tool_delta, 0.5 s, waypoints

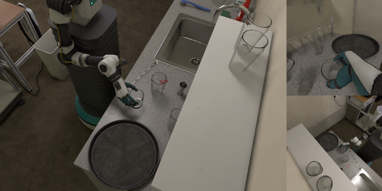R 6 997 619, 70 71 3, 4 0 -100, 71, tips 14 5 125, 21 91 126, 4 91 125, -13 87 122, -28 89 109. Camera 1079, 4 85 53, 100 -5 0

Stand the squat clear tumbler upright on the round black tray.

R549563462490500511484t502519499i500487500m500495500r500497500
